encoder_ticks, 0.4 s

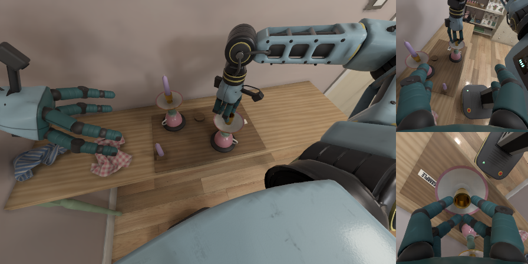R joints -39 109 44 128 -77 83 111, 374 -277 189, 0 0 -100, -48 88 0, 29, tips 18 -22 130, 19 23 131, -19 8 127, -19 -8 127. L joints 53 41 -26 124 -70 84 -103, 356 38 349, -10 -82 -56, -99 3 13, 112, tips 19 66 131, 19 -66 131, -19 -66 131, -19 66 131. Torso joints 680. Camera 117 -34 568, 50 -26 -83, -46 -89 0
1602,3289,2545,3501,1178,2997,3311,29,18,-22,130,19,23,131,-19,8,127,-19,-8,127,2652,2510,1753,3460,1252,3005,881,112,19,66,131,19,-66,131,-19,-66,131,-19,66,131,680

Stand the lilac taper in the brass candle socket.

1630,3296,2565,3491,1216,3029,3245,50,18,-33,131,19,33,131,-19,32,131,-19,-31,131,2652,2509,1752,3460,1251,3005,881,112,19,66,131,19,-66,131,-19,-66,131,-19,66,131,680
